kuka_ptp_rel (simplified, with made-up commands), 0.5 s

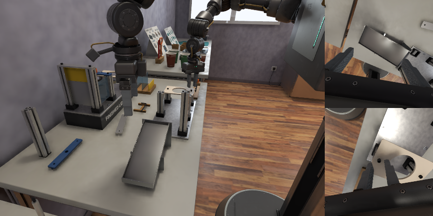R joints 103 24 -128 102 -55 5 -145, 516 -220 930, 0 0 -100, 76 65 0, 26. L joints 113 28 -126 79 -70 25 -24, 609 315 1067, 0 0 -100, 30 -95 0, 110. Torso joints 800. Base. Camera 385 748 1301, 26 -84 -47, -95 -30 1

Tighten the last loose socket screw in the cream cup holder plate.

R: PTP_REL {A1 -0.37, A2 -1.05, A3 -2.25, A4 -0.67, A5 2.48, A6 -0.24, A7 -17.25}
